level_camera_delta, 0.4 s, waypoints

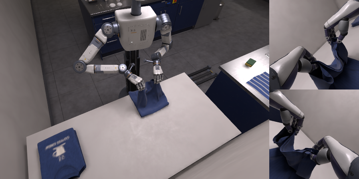R 61 962 714, 40 86 -30, 69 -50 -51, 4, tips 16 37 124, 21 57 126, 4 56 125, -12 51 122, -27 53 109. L 175 963 773, 1 86 -50, -3 50 86, 0, tips 14 -39 125, 20 -53 126, 3 -51 126, -12 -47 121, -28 -49 110. Base. Camera 1183, 0 81 59, 100 0 0

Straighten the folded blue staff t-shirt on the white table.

R547450432510496513496t501514495i500492497m500497499r500500500l500500500 L528451422517504500500t502481493i500512495m501506497r500500500l500499500 B500500500
